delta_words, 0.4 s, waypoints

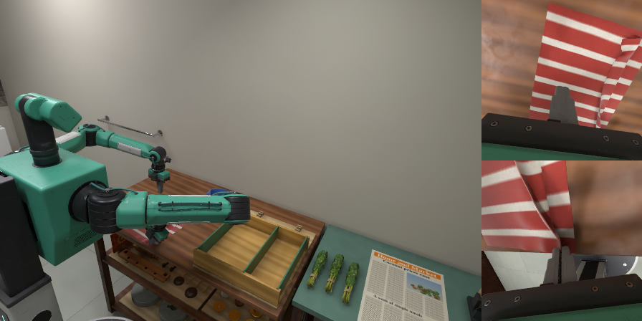R -366 884 1009, -36 90 23, 76 43 -49, 2. L -391 779 1287, 0 100 0, 86 0 -50, 0. Base. Camera 912, 2 41 91, 100 -5 0

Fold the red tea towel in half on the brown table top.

R right 4 down 3 near 3 tipaway 5 tipleft 8 close 2 L right 0 tipaway 0 B500500500
